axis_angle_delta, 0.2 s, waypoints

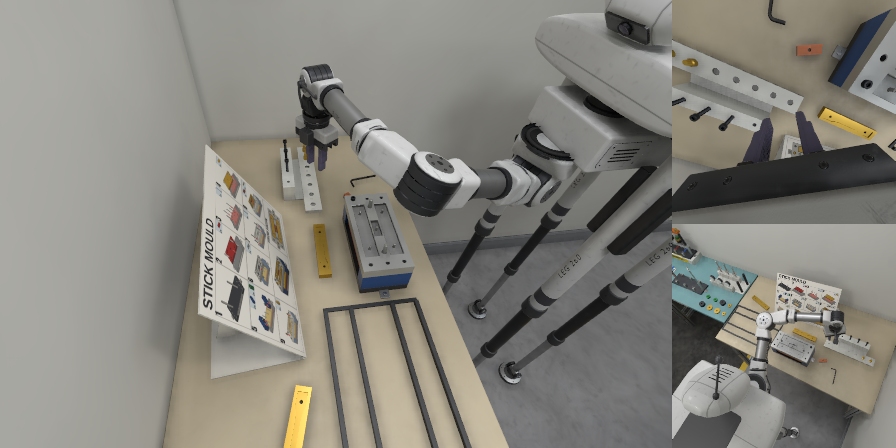R 711 -224 1011, 0 0 -100, -58 81 0, 33. Base. Camera 813 497 1564, -16 -65 -74, -98 18 5

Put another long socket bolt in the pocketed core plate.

position: 2.1 -2.4 0.3; rotation: -0.02 -0.01 1.00 21.6
base: 0.0 0.0 0.0
